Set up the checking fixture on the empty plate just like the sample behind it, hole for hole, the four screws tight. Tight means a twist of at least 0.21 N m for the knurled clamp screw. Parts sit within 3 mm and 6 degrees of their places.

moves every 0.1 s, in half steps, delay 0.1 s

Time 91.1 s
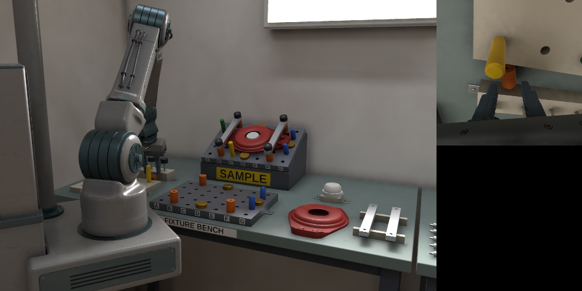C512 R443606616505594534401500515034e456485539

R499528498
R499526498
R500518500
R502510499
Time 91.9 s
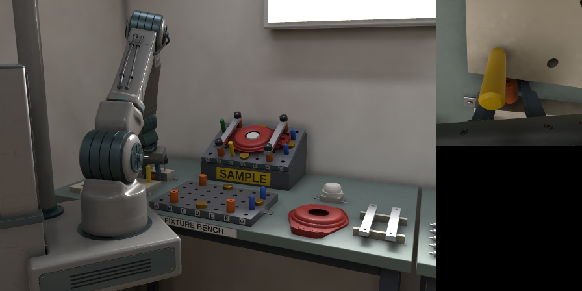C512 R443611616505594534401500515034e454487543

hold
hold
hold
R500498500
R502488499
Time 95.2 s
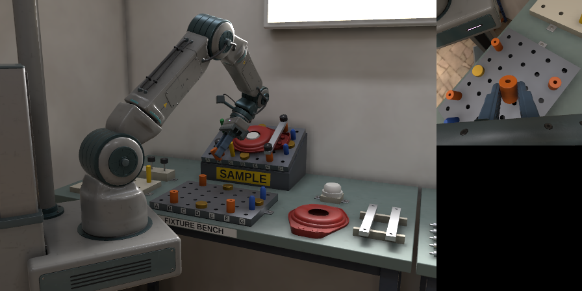C512 R503579569438572468474520595023e499493521

R553500471495530526500
R553502471496530525500
R553504474496530525500
R554510475497532527500
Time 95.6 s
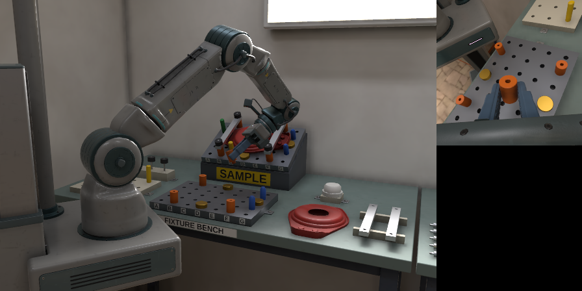C512 R513579564423560480489520598023e510500516

R552516479500532527500
R546530489503532528500
R538540497505530526500
R528552512503530525500
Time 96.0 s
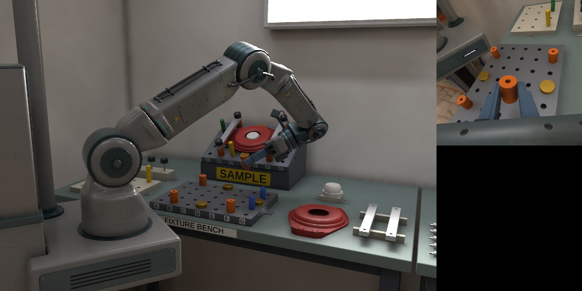C512 R522585561410544499508518598023e520512511

R521558522504528522500
R518560531503518515500
R518556534
R512542531
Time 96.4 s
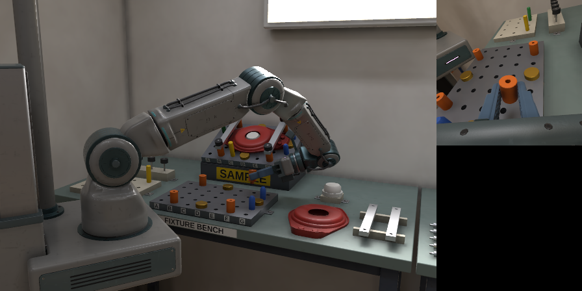C512 R526596567407534512518517597023e527527512

R507528520
R504512509
hold
hold
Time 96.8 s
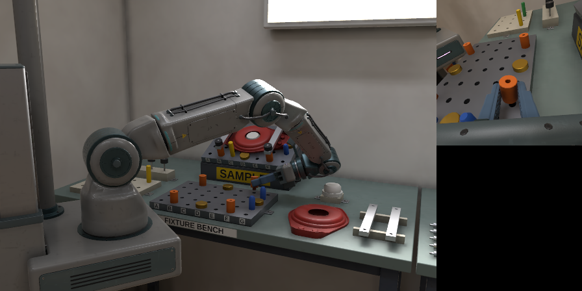C512 R528600570407534512518517597023e527531514

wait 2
R499508498
R499516498
R499516498
R500510500
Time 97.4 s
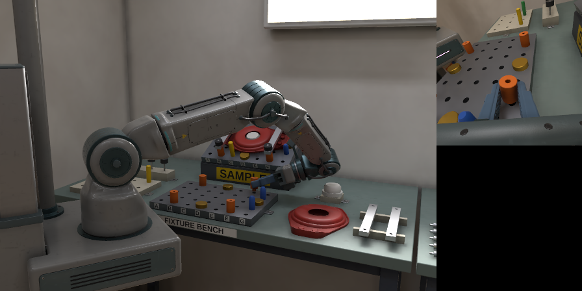C512 R527602569407534512518517597023e528533514

R500506503
R501504504502500499500
R500506503510500497500
R499504498518500497500
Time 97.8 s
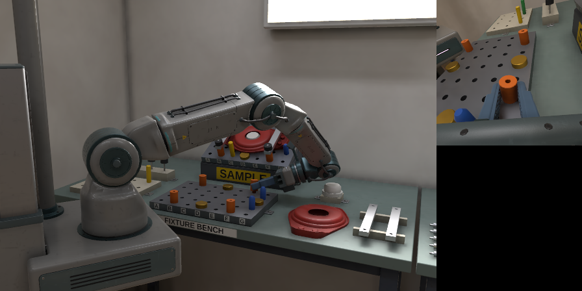C512 R527603570407534512518517597023e528533514

R499502498515500497500
hold
R500500500
hold
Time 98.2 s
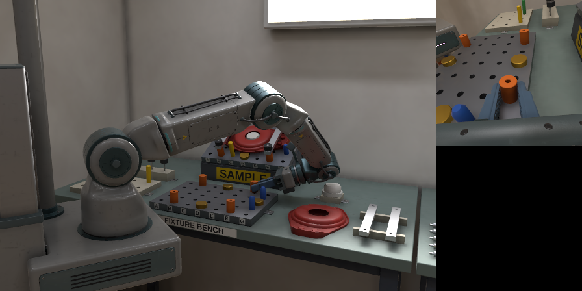C512 R527604569407535514518509598023e528532513

R500500500503500500500
R500504497509500498500
R499506496518500497500
R499506496
R499504498506500498512
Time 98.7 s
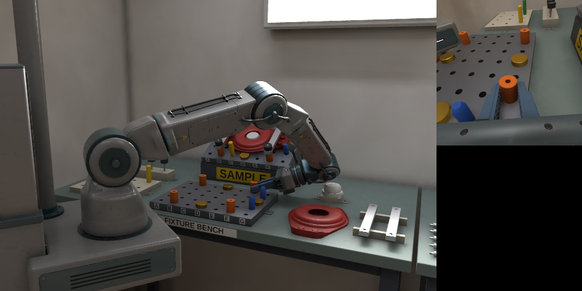C512 R527605569408535517518500598023e529532511

hold
hold
hold
R500496500
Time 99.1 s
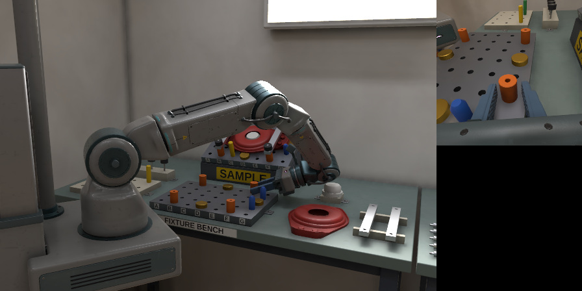C512 R527605569408535517518499598035e529532511

R500486500
R500472500
R502454499
R500438497
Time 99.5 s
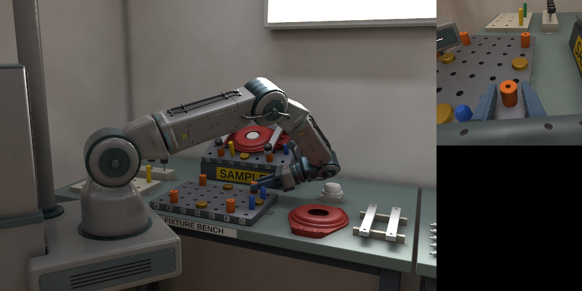C512 R527598569408535517518499598035e528528510

R500424497498494494500
R502414496499486488500
R505404496498482484500
R510398493499478481540
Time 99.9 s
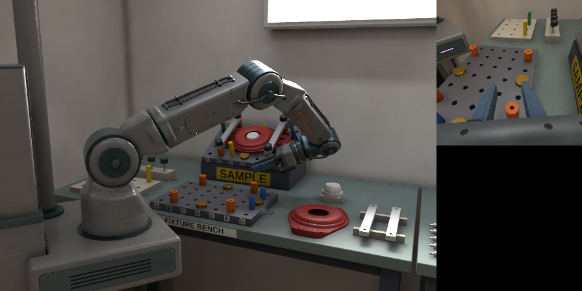C512 R528583568410542510511499599035e523516510

R517396493498476477540
R524402495499474476530
R529434496500476480500
R529472496501480484500e508514504
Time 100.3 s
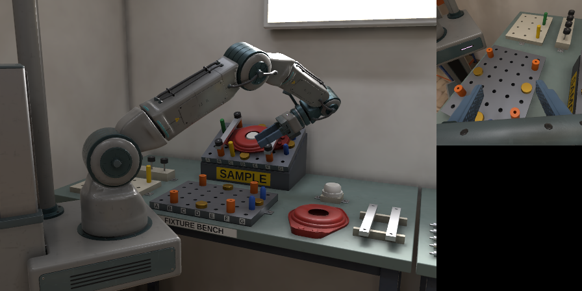C512 R533563567418557494492500600076e517508513

R526494495501484487500e534536475
R519496496e532532469
R510496497502498496500e517518483
hold
